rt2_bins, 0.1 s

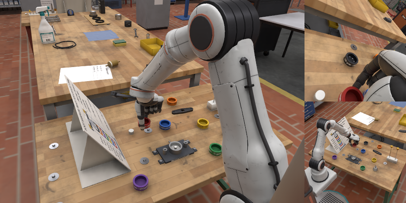R 674 33 84, 1 0 -100, 86 -51 1, 33, tips 21 28 176, 22 102 178, 9 64 89, -14 61 79, -31 59 72. Base. Camera -100 295 725, 78 -30 -55, -34 -94 3

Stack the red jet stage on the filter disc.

0 115 120 129 129 129 122 222 128 128 128 128 128 128 128 128 128 128 128 128 128 128 128 128 128 128
